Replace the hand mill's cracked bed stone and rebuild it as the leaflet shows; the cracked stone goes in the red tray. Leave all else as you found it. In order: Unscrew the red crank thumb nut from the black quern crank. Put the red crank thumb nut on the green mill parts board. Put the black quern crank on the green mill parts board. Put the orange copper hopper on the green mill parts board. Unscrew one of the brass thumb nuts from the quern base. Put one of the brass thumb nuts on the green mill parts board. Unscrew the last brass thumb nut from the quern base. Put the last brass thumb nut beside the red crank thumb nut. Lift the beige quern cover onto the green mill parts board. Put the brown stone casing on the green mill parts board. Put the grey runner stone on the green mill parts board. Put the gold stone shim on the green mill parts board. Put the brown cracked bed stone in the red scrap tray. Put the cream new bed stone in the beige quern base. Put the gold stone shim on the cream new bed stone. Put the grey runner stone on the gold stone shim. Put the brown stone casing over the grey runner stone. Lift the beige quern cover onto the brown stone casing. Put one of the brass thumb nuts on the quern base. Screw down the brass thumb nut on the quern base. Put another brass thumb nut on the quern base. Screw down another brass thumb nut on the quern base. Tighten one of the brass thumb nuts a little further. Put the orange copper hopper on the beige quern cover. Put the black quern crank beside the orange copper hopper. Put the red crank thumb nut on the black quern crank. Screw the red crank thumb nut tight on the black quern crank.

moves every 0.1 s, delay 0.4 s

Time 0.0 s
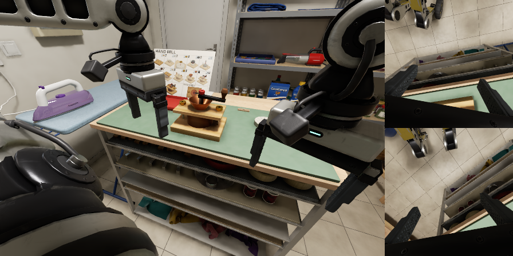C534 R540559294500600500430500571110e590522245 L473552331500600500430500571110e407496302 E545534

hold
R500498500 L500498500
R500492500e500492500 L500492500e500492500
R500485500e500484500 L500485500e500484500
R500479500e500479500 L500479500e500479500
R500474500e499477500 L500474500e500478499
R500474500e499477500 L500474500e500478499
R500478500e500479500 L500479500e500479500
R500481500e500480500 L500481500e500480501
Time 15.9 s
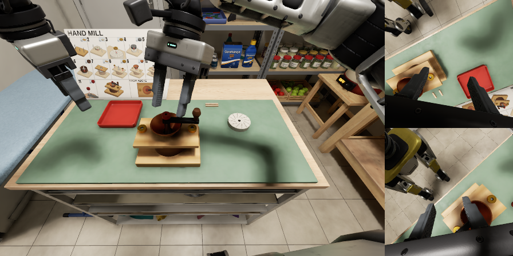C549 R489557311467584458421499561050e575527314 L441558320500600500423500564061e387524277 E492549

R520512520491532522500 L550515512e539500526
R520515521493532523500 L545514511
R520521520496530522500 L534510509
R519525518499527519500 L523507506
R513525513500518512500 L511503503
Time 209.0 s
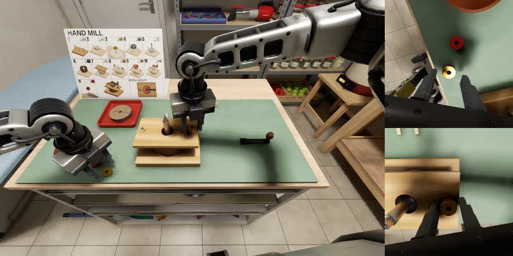C549 R500594329500600500591500542036e568520315 L433610304500600500550500587044e377547259 E492549

R500500500500441500500e502501500
R500500500500441500500
R500500500500440500500
R500501500500440500500
R500500500500440500500
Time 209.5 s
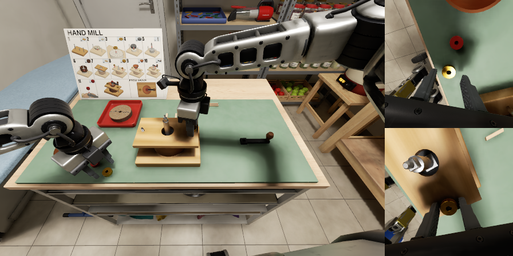C549 R500594329500600500502500600036e569523315 L432610304500600500550500587044e377547259 E492549

R500500500500440500500e501501500
R500500500500440500500
R500500500500441500500
R500500500500441500500
R500500500500440500500
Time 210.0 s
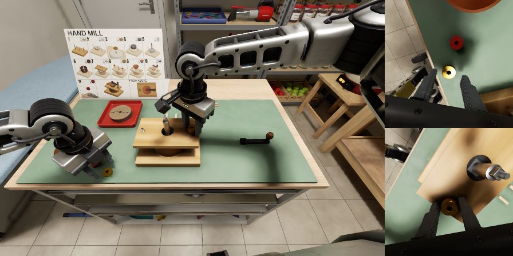C549 R500594329500600500411500545036e569525315 L432610304500600500550500587044e377547259 E492549

R500500500500440500500e499499500
R500500500500440500500
R500500500500449499484
R500500500500490499500
R500500500500534500500
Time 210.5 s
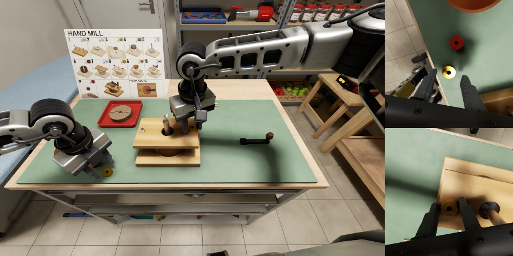C549 R500594329500600500420500440036e570526315 L433610304500600500550500587044e377547259 E492549

R500500500500556500500
R500500501500560500491
R500500501500560500500e498496500
R500500501500560500500
R500500501500560500500
